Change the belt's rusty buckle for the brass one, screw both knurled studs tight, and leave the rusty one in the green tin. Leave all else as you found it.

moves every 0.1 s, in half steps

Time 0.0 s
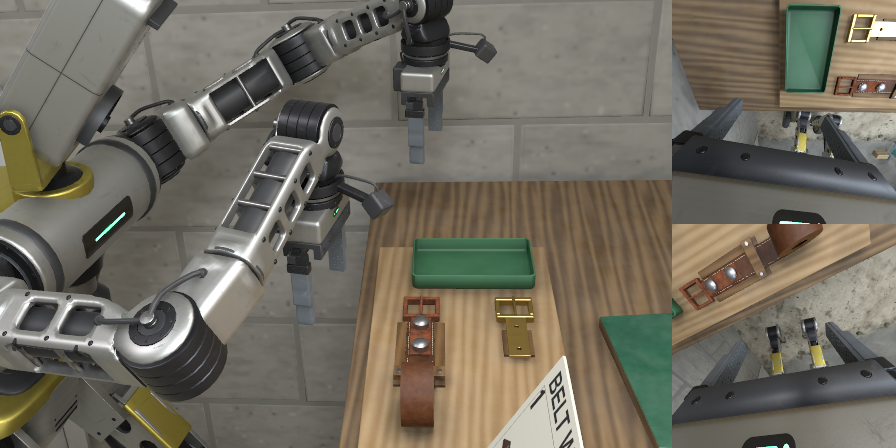C529 R489653482500600500469500405110e455629426 L528641560500600500469500405110e481617605

L500500500500500500460
R489500491e491492485 L497506488500504500460
R470498474e475478460 L493514466500510500460e501490492
R448498458e455464437 L489524443500516500462e505480482
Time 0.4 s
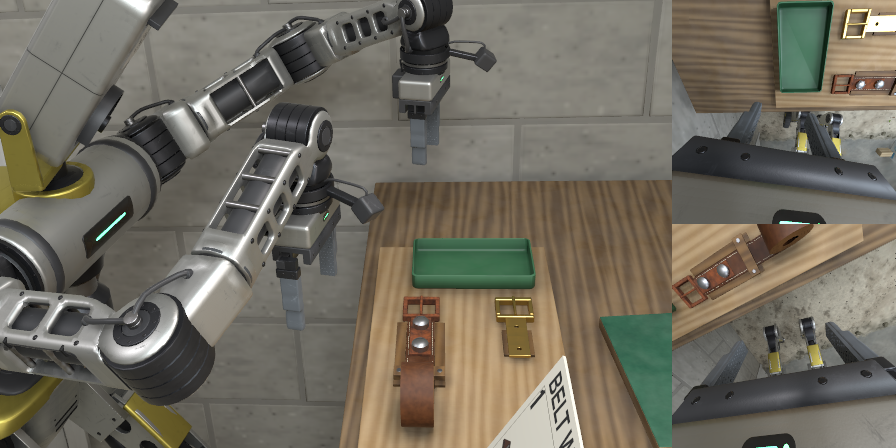C529 R485653478500600500469500405110e453627423 L527643555500600500464500407046e482616604

R429498446e438456425 L486534425500520500500e510482473
R421500440e423454422 L485542413500524500500e519494462
R421502440e416454429 L484546409500524500500e524502456
R434502451e423464444 L486546409500524500500
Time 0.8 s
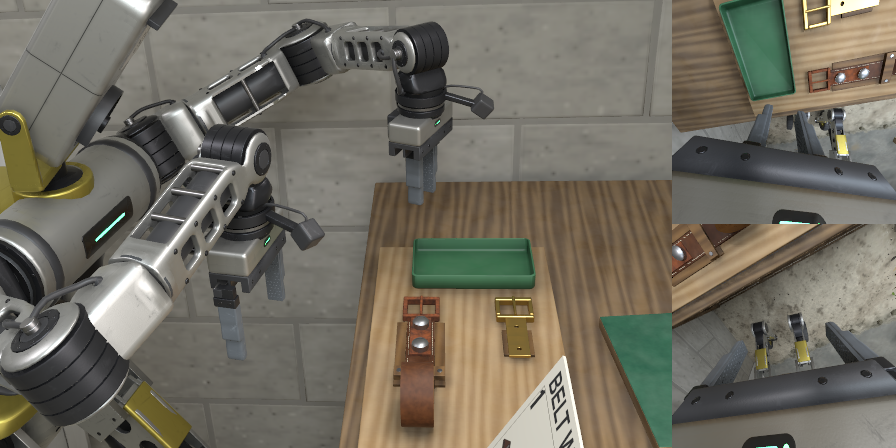C529 R468653466501600500469500405110e437617406 L524652536500600501449501414032e486614596

R451500464e443478463 L486544409498524500500
R472500478 L488544409498524500500
L488544407500524500500
R498500498 L486546407500524500500
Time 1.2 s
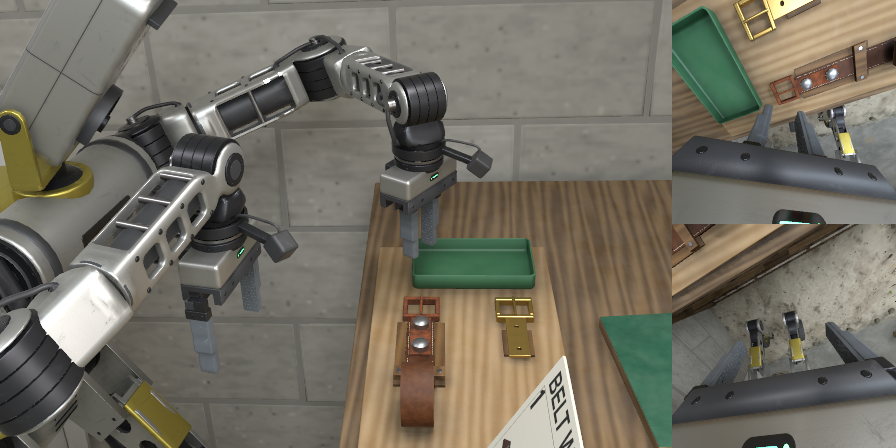C529 R463653462500600500469500405110e429615401 L521662516500600501434500425032e492616583

L486546409498522500500
L487546415498518500500
L490546425500512498500
L491540443500506498500
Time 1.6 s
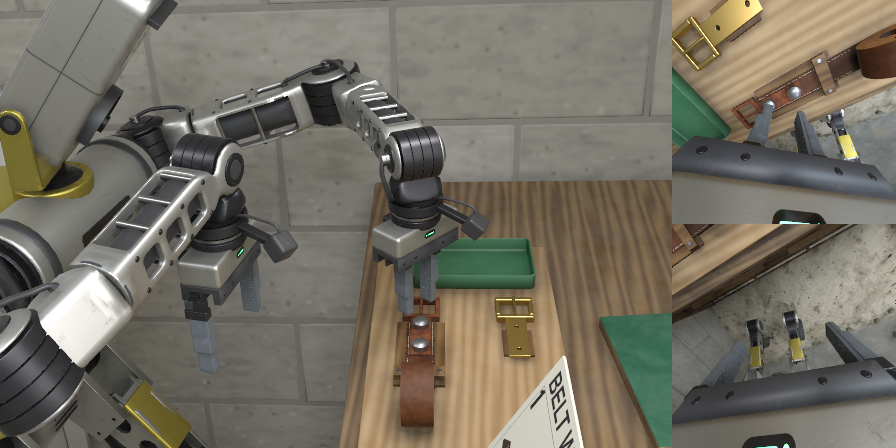C529 R463653462500600500469500405110e429615401 L519671500500600500426500433032e495620567

L495530460
L496518478
L499506492
L500500498
L500500500
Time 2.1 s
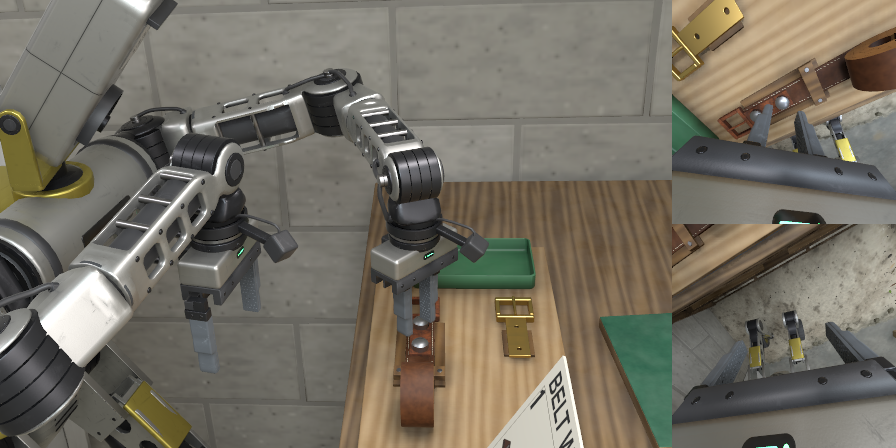C529 R463653462500600500469500405110e429615401 L518675494500600500425500434032e496622562

hold
hold
L502520500500498500503
L506540500500496500500
L506540500500496500495
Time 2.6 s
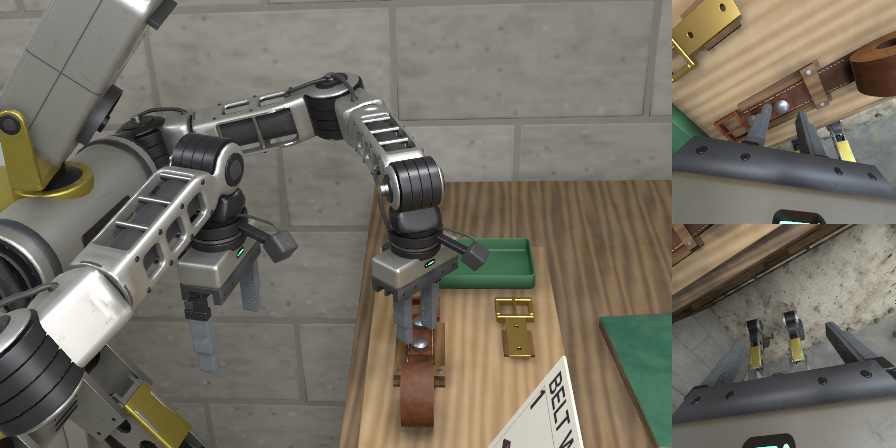C529 R463653462500600500469500405110e429615401 L519679494500600500426500433035e496625562

L502526502
L500514500
L500506500500500500470
L500500500
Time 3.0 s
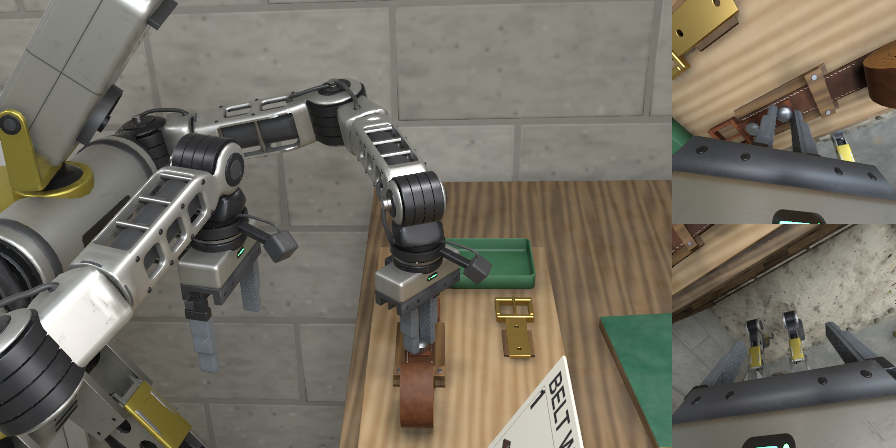C529 R463653462500600500469500405110e429615401 L519683494500600500427500432021e496626563

hold
hold
L500500500500492500500
L500500500500452500500
L500502500500408500500
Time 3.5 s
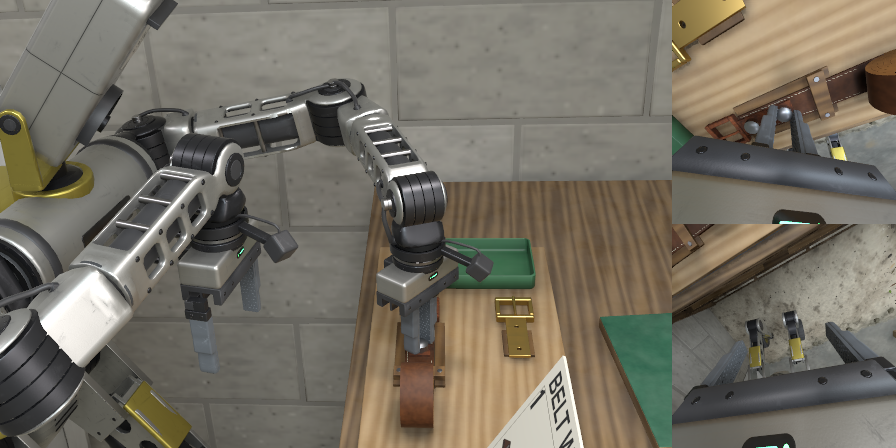C529 R463653462500600500469500405110e429615401 L519683494500600500438500422020e496626563

L500502500500386500500
L500502500500382500500
L500502500500382500500
L500504500500382500500e498488498
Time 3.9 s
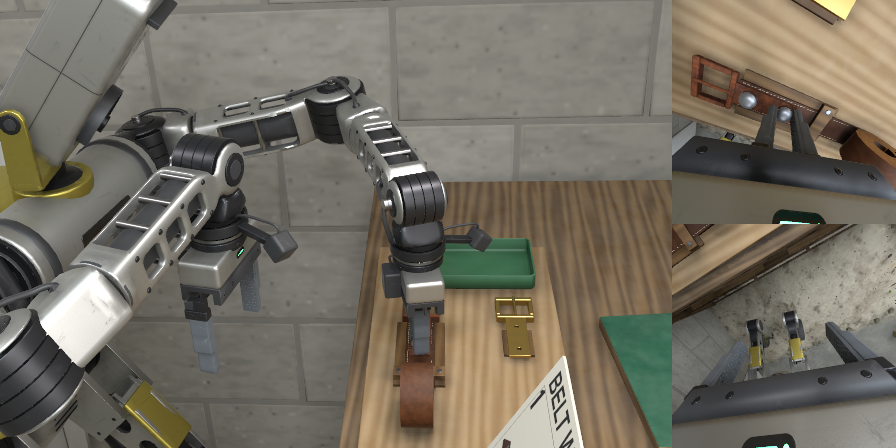C529 R463653462500600500469500405110e429615401 L519683494500600500520500402020e496625562

L500504500500382500500
L500504500500382500500
L500504500500384500500
L500504500500384500500
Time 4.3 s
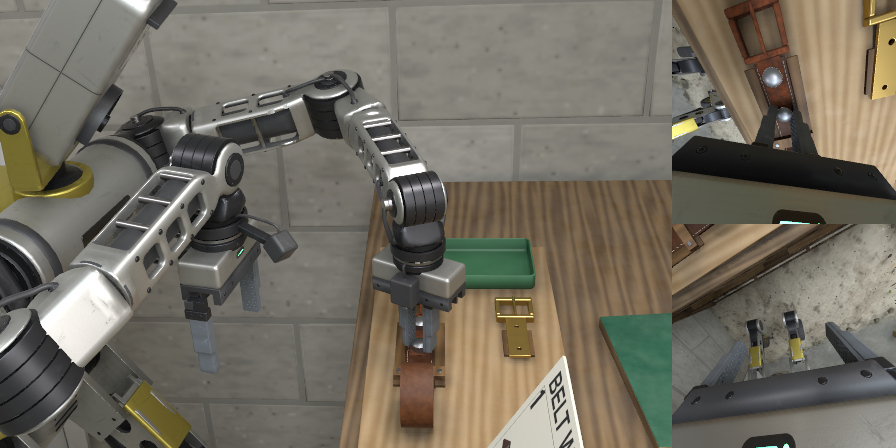C529 R463653462500600500469500405110e429615401 L519683494500600500583500444020e496623562

L500504500500382500500e496486498
L498504502500382500500
L498504502500382500500
L498504500500382500500
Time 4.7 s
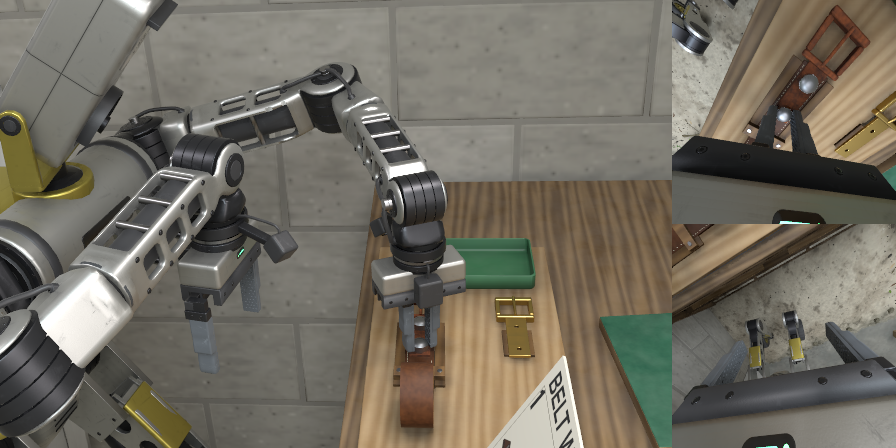C529 R463653462500600500469500405110e429615401 L519683494500600500596500528020e495620562

L498504500500382500500
L498504500500382502500e496482494
L498504500500384502500
L498504500500384502500
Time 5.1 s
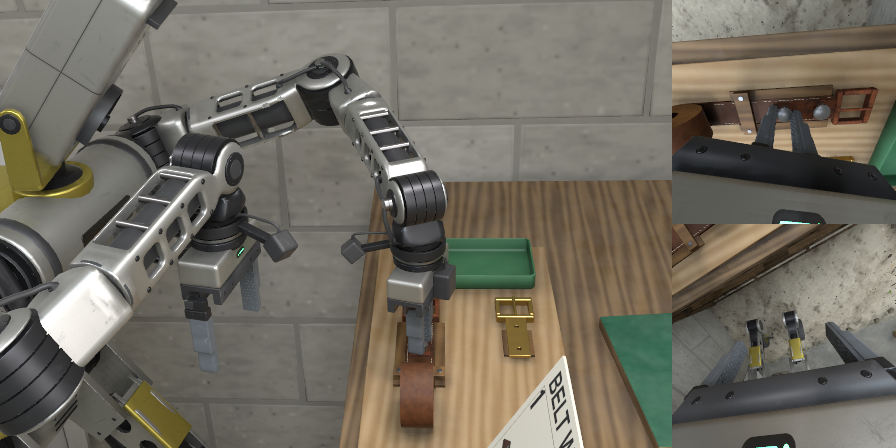C529 R463653462500600500469500405110e429615401 L519683494500600500529500596020e494616561

L498504500500382500500
L498504500500382500500
L498504500500382502500
L498504500500382502500
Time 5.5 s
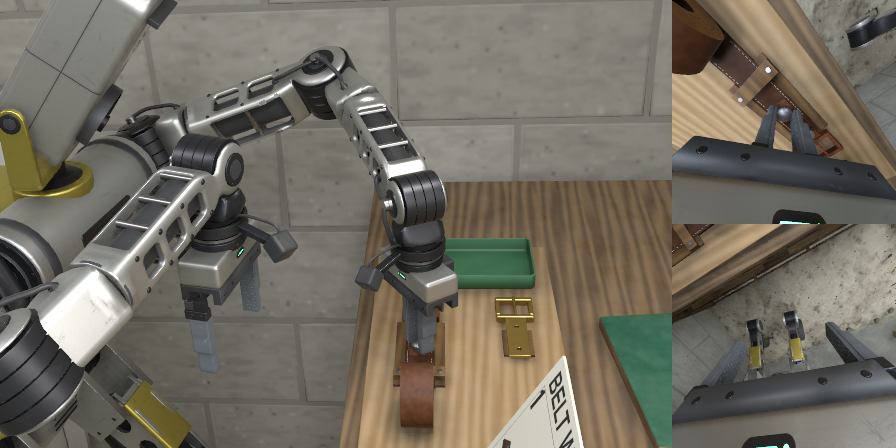C529 R463653462500600500469500405110e429615401 L519683494500600500444500583020e493613560

L498504498500382500500e491480491
L498504498500392500500
L498504498500432500500
hold
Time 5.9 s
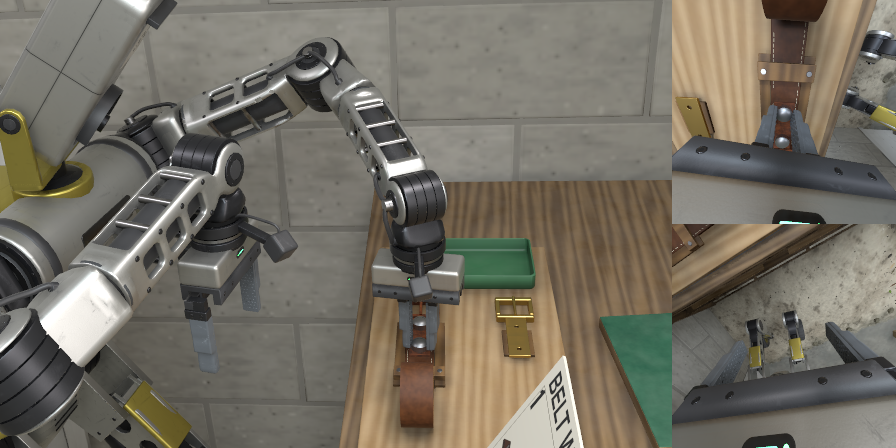C529 R463653462500600500469500405110e429615401 L519683494500600500403500524020e491610558

hold
hold
L498504498500500500515
L498504498500500500510
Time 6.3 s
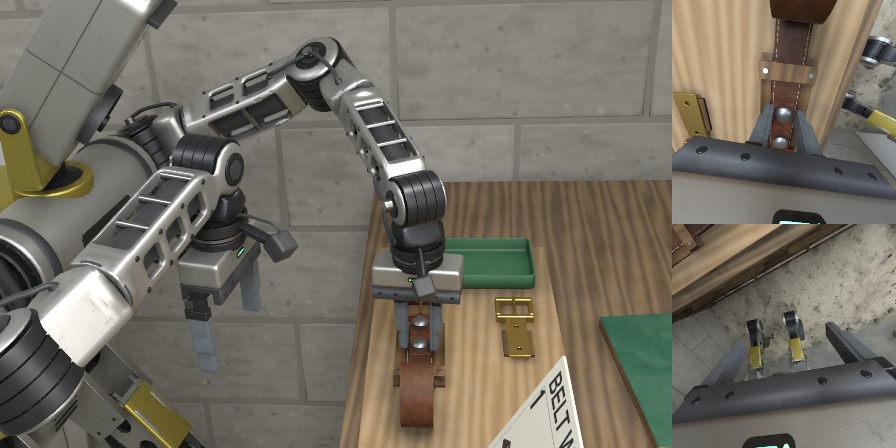C529 R463653462500600500469500405110e429615401 L519683494500600500402500522035e491610558

hold
hold
L500500500498528500500
L500500500500576500500
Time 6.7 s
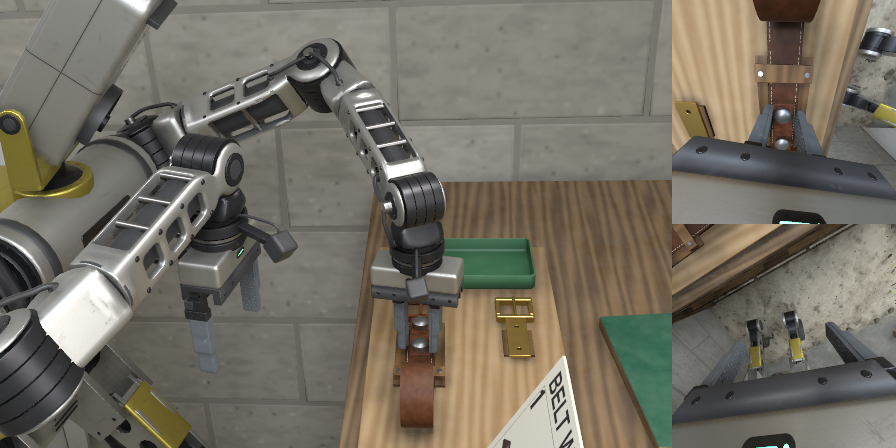C529 R463653462500600500469500405110e429615401 L519684494500600500407500537030e492610558

L500500502500608500500
L502500500500616500500
L500500500500618500500
L500500500500618500500e504512504
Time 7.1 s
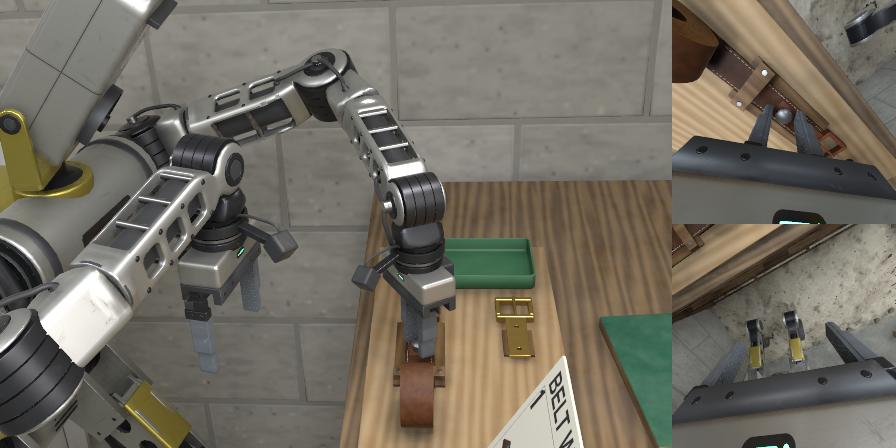C529 R463653462500600500469500405110e429615401 L519684494500600500469500595030e493615560

L500500500500618500500
L500500500500618500500
L500502500500618500500
L500500500500618500500
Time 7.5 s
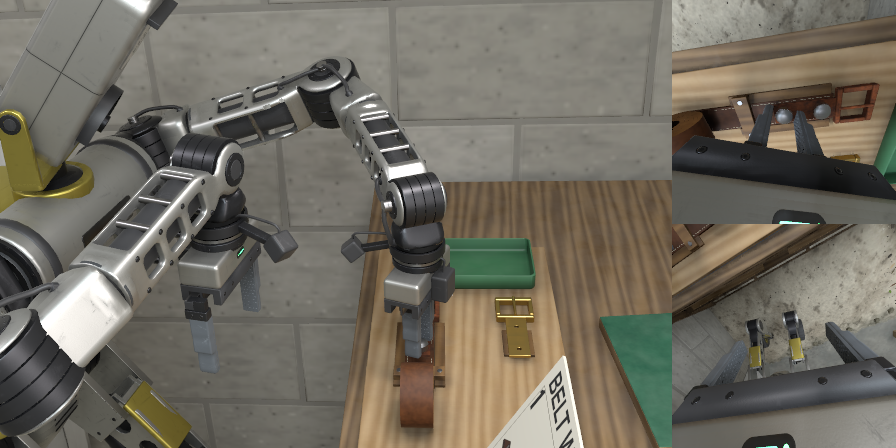C529 R463653462500600500469500405110e429615401 L519684494500600500555500584030e494618561

L500500500500618500500
L500500500500618500500
L500502500500618500500e502508502
L500500500500618500500
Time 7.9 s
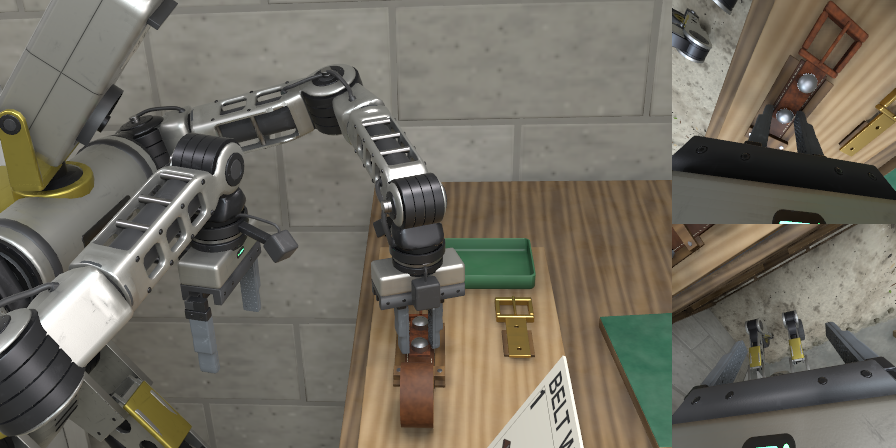C529 R463653462500600500469500405110e429615401 L519684494500600500599500510030e495621562

L498500500500618500500
L500500502500618500500
L500500502500618500500
L500500500500618500500
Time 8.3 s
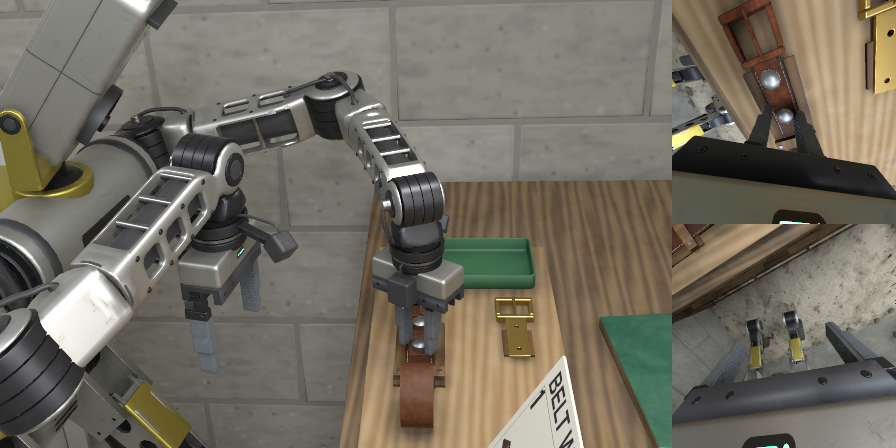C529 R463653462500600500469500405110e429615401 L519684494500600500571500429030e496624563

L498502498500618500500
L500500500500618500500e500504502
L500498500500618500500
L500498500500620500500
